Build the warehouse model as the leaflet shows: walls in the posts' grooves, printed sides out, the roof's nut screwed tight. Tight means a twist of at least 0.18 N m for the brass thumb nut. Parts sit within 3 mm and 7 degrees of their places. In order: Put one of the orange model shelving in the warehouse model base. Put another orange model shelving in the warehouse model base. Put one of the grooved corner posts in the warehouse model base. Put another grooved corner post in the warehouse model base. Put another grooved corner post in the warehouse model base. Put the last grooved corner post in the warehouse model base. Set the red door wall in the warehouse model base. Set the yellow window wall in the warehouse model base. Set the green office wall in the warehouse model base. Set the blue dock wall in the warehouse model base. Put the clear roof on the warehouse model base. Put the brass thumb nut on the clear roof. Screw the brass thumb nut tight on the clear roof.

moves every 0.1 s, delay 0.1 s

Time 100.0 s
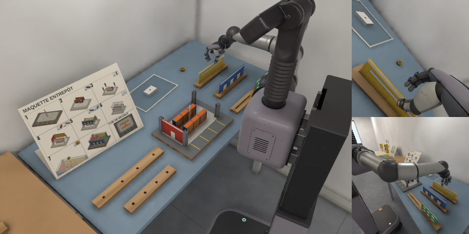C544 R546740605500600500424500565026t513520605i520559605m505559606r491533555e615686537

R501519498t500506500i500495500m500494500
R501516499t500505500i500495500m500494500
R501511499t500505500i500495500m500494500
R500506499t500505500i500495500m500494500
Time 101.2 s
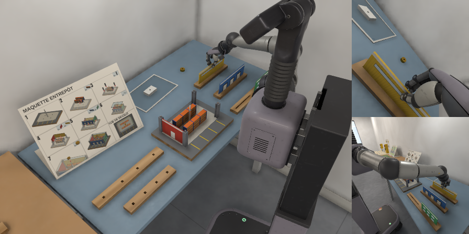C544 R546747605500600500424500565000t513533605i520546605m505545606r491534553e614684538

hold
hold
R500492500r500501498
R500485500
R498476496500496500500
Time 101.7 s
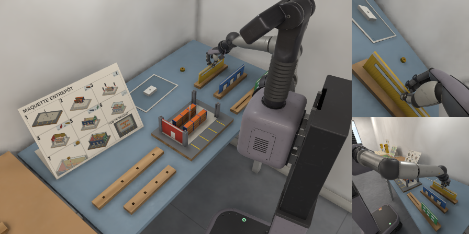C544 R546746605500600499424500565000t513533605i520546605m506545606r491535550e614684538

R496471490500490499500
R491473482500481499500
R487477476500474500500
R484482472500469500500
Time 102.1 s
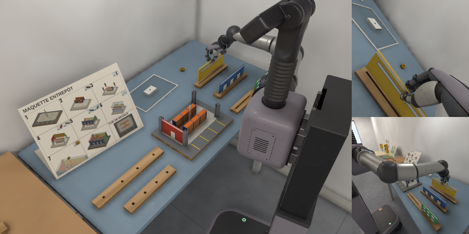C544 R544738601501600499416501555000t513533605i520546605m506545605r491535550e616687537

R483486470500467500500
R483488469500466500500
R483489469500466500500
R484489469500466501500
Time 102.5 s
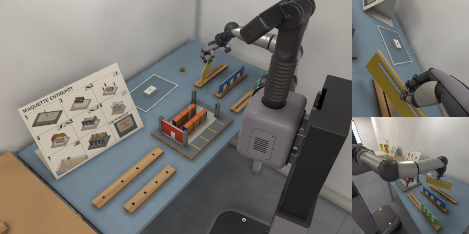C544 R539734592501600500402501520000t513533605i520546605m506545605r491535550e615686538

R484488469500466500500
R484488470500466500500e484474507
R484488469500466500500e480474506
R483489469499466500500e477475505
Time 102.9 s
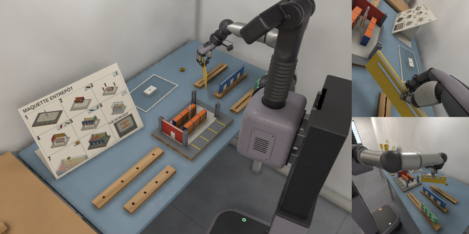C544 R534730582501600501402501481000t513533605i520546605m506545605r491535550e611678540

R483488469499466501500e475476505
R484488469499467500500
R485488469500467500500
R485488469500466500500t499507498
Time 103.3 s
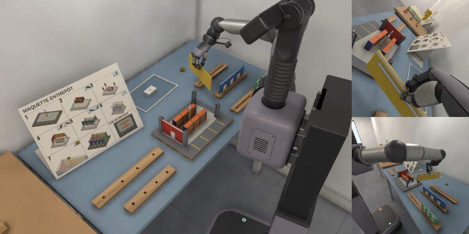C544 R528727572501600500416501445000t513533605i520546605m506545605r491535550e603670541

R485489468500466500500
R485489469500466500500
R485489469500467500500
R485489469500467500500
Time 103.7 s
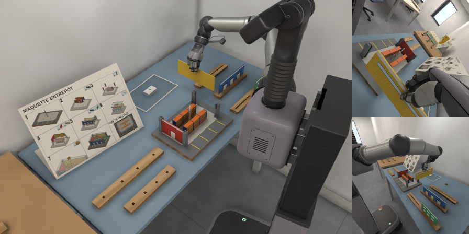C544 R523723562500600501444501417000t513533605i520546605m506545605r491535550e594665542

R484489469499467500500
R484489469499466500500
R484489469500466500500
R484489469500466500500
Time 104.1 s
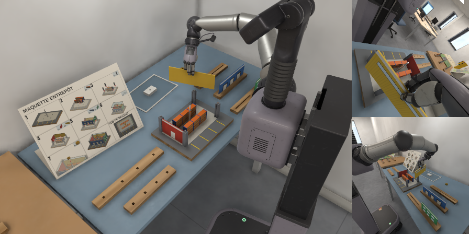C544 R518720552500600500479500402000t513533605i520546605m506545605r491535550e584661542

R484489470500467500500
R485488470500467500500
R485488470500467500500
R485488470500466500500
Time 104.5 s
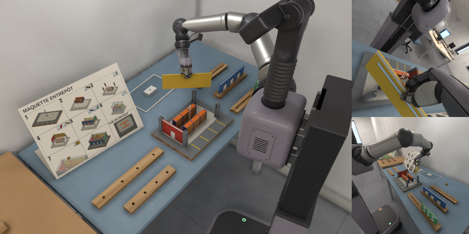C544 R513716543500600501518501402000t513533605i520546605m506545605r491535550e573657539

R485489470500466500500
R486492470500467500500
R486496471500468500500
R487505473500470500500
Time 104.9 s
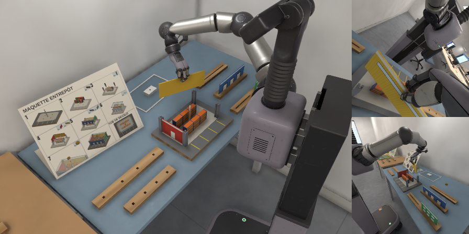C544 R508713533499600501554501416000t513533605i520546605m506545605r491535550e563654535

R488514478500475499500
R492520485500483500500
R495520491500491500500
R498514496
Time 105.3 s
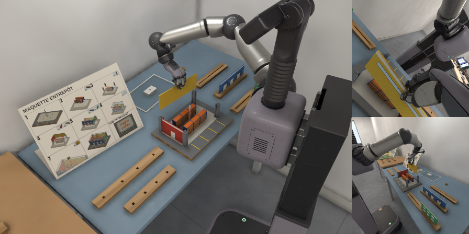C544 R504719527500600500575500434000t513533605i520546605m506545605r491535550e554655531

hold
hold
hold
hold
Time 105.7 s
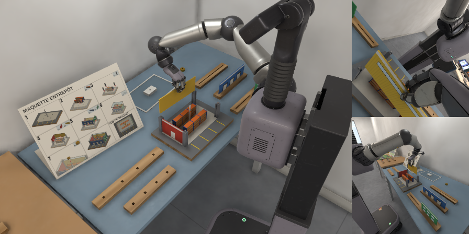C544 R504721526500600500576500435000t513533605i520546605m506545605r491535550e553656531

R501499499500498500500
R501500499500495500500
R501500499500493501500
R501501499500493501500
R501503499
